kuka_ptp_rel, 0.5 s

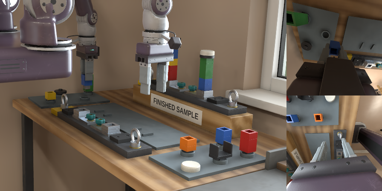R joints 12 13 29 121 0 17 69, 336 -244 187, 0 0 -100, -99 -15 0, 48. L joints 21 38 29 87 0 25 -26, 442 338 111, 1 0 -100, -8 -100 0, 32. Torso joints 768. Base. Camera -398 -1258 448, 56 80 -22, 83 -56 4

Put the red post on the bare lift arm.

R: PTP_REL {A1 6.59, A2 14.16, A3 -6.93, A4 -20.01, A5 -0.02, A6 12.73, A7 -39.72}
L: PTP_REL {A1 -16.57, A2 -9.58, A3 6.25, A4 12.93, A5 -0.32, A6 -9.58, A7 17.65}
L: GRIP(0.0)
